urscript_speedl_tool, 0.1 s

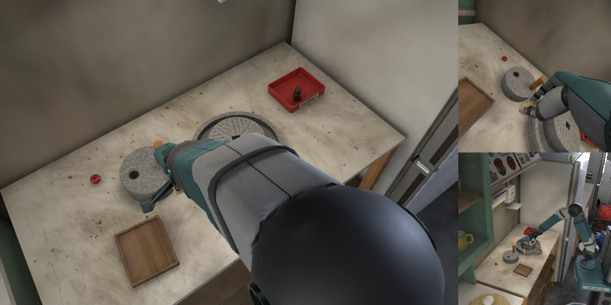R -143 656 374, -1 100 -1, -48 0 88, 3, tips 15 34 125, 15 61 125, 6 44 66. Base. Camera 789, -4 83 56, 100 5 0

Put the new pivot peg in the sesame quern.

speedl(in_tool([-0.226, 0.092, -0.030, -0.01, -0.03, 0.40]), a=5)
rq_move(255)
set_thumb([0.000, 0.000, 0.000])
set_index([0.000, 0.000, 0.000])
set_middle([0.001, 0.000, -0.016])
set_base([0.000, 0.000, 0.00])
